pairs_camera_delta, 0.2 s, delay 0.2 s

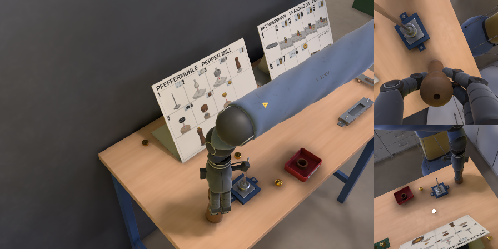R 86 220 1068, 1 69 73, 14 72 -68, 29, tips 0 -28 176, 15 24 177, -15 24 178. Base. Camera 1034, -1 -68 -73

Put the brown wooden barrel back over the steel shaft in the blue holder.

position x=+0 y=-35 z=-38 grip=-15 thumb thumb_x=+0 thumb_y=+19 thumb_z=-7 index index_x=+0 index_y=-15 index_z=-5 middle middle_x=+0 middle_y=-15 middle_z=-5 | base forward=+0 left=+0 turn_left=+0.0
